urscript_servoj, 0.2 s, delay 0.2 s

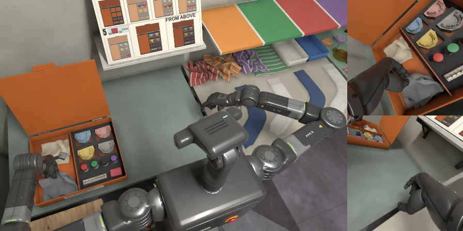R joints 87 83 -84 134 -94 45 -166, 366 -210 938, -1 17 -98, 76 64 11, 28, tips 15 17 124, 15 76 126, 6 43 74, -10 40 66, -22 40 59. L joints 81 99 -87 108 86 -65 10, 323 505 862, -38 0 -93, -93 1 38, 1, tips 14 -40 123, 21 -56 125, 5 -56 125, -13 -51 122, -28 -52 109. Torso joints 251. Base. Camera -114 215 1901, 46 -23 -86, -34 -94 7
servoj([1.5123, 1.4414, -1.4748, 2.3368, -1.6439, 0.7915, -2.8931]) # right
rq_move(181) # right
set_thumb([0.015, 0.017, 0.124]) # right
set_index([0.015, 0.076, 0.126]) # right
set_middle([0.006, 0.043, 0.074]) # right
set_ring([-0.010, 0.040, 0.066]) # right
set_little([-0.022, 0.040, 0.059]) # right
servoj([1.4133, 1.7205, -1.5166, 1.8846, 1.5041, -1.1343, 0.1748]) # left
rq_move(253) # left
set_thumb([0.014, -0.040, 0.123]) # left
set_index([0.021, -0.056, 0.125]) # left
set_middle([0.005, -0.056, 0.125]) # left
set_ring([-0.013, -0.051, 0.122]) # left
set_little([-0.028, -0.052, 0.109]) # left
set_torso([0.251])
set_base([0.000, 0.000, 0.0000])

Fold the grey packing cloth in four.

set_index([0.015, 0.076, 0.125]) # right
set_middle([0.006, 0.044, 0.074]) # right
set_little([-0.021, 0.040, 0.059]) # right
servoj([1.3918, 1.6537, -1.5284, 1.8223, 1.4905, -1.1290, 0.1804]) # left
rq_move(255) # left
set_thumb([0.017, -0.055, 0.117]) # left
set_index([0.021, -0.047, 0.122]) # left
set_middle([0.005, -0.051, 0.123]) # left
